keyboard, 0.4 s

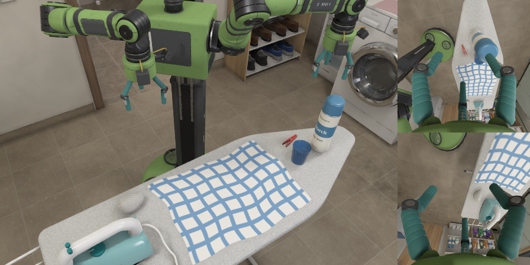R -156 602 736, 0 100 0, 97 0 -23, 102. L 410 595 869, 2 100 1, 78 -1 -63, 88. Camera 1757, 0 71 71, 100 0 0

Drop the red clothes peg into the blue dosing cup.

L> a8 f22 w21 e16 l1 x6
